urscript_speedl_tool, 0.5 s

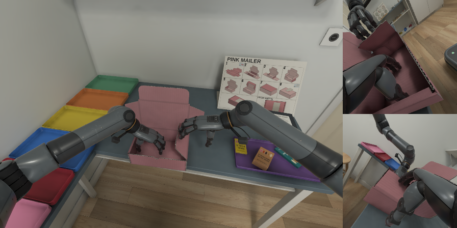R 88 500 422, -37 93 6, -91 -37 15, 96, tips 17 -16 120, 28 97 125, 6 99 125, -17 99 121. L -95 605 446, 1 100 1, -100 1 5, 81, tips 18 3 123, 28 -94 125, 6 -95 124, -17 -95 121. Base. Head 9 41. Camera 1402, 0 66 75, 100 0 0

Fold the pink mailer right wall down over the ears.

speedl(in_tool([-0.003, 0.026, 0.045, -0.19, 0.01, 0.00]), a=5) # right
rq_move(93) # right
set_thumb([0.000, 0.033, 0.004]) # right
set_index([-0.003, -0.031, 0.001]) # right
set_middle([0.000, -0.030, 0.000]) # right
set_ring([0.003, -0.029, 0.000]) # right
speedl(in_tool([0.000, 0.000, 0.000, 0.00, 0.00, 0.00]), a=5) # left
rq_move(47) # left
set_thumb([0.000, 0.000, 0.000]) # left
set_index([0.000, 0.000, 0.000]) # left
set_middle([0.000, 0.000, 0.000]) # left
set_ring([0.000, 0.000, 0.000]) # left
set_base([0.000, 0.000, 0.000])
set_head([0.00, 0.00])
